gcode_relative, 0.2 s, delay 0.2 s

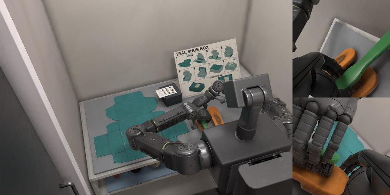R 529 -39 67, 0 16 -99, 0 99 16, 51, tips 13 6 105, 17 71 105, 3 68 105, -11 64 102, -23 66 91. L 449 -31 77, 34 -5 -94, 4 100 -3, 23, tips 15 -25 104, 19 -61 105, 3 -60 104, -11 -59 101, -23 -59 92. Base. Camera -482 440 1203, 73 -13 -67, -26 -96 -9

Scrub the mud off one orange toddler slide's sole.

T1 G91 G1 X0.0 Y0.0 Z0.0 A0.0 B0.0 C0.0 S36.2
T2 G91 G1 X-10.1 Y-2.2 Z-3.8 A0.0 B0.0 C0.0 S8.0
